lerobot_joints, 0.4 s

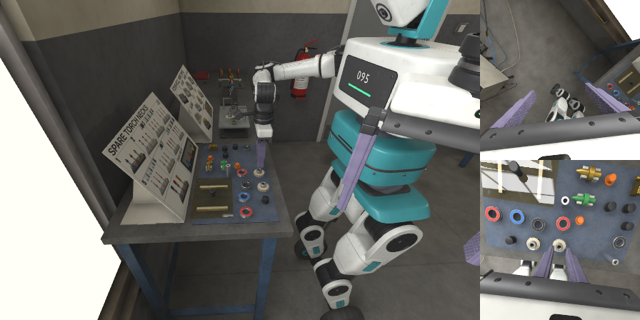R joints 72 36 -81 118 -104 95 85, 371 -116 62, 0 0 -100, -8 -100 0, 30. L joints 155 78 -119 117 -63 115 -89, 306 378 323, 0 0 -100, 76 -65 0, 128. Torso joints 377. Base. Camera 532 523 542, -11 -80 -59, -99 13 1
{"right_j1.pos": 71.9, "right_j2.pos": 35.7, "right_j3.pos": -81.0, "right_j4.pos": 117.7, "right_j5.pos": -103.7, "right_j6.pos": 95.4, "right_j7.pos": 84.7, "right_grip.pos": 24, "left_j1.pos": 154.6, "left_j2.pos": 78.2, "left_j3.pos": -118.9, "left_j4.pos": 116.7, "left_j5.pos": -62.6, "left_j6.pos": 115.1, "left_j7.pos": -89.3, "left_grip.pos": 100, "t1.pos": 376.9, "forward.pos": 0.0, "left.pos": 0.0, "turn_left.pos": 0.0}

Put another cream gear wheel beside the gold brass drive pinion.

{"right_j1.pos": 68.6, "right_j2.pos": 35.7, "right_j3.pos": -83.3, "right_j4.pos": 116.3, "right_j5.pos": -108.0, "right_j6.pos": 92.3, "right_j7.pos": 83.7, "right_grip.pos": 26, "left_j1.pos": 154.6, "left_j2.pos": 78.2, "left_j3.pos": -118.9, "left_j4.pos": 116.7, "left_j5.pos": -62.6, "left_j6.pos": 115.1, "left_j7.pos": -89.3, "left_grip.pos": 100, "t1.pos": 376.9, "forward.pos": 0.0, "left.pos": 0.0, "turn_left.pos": 0.0}
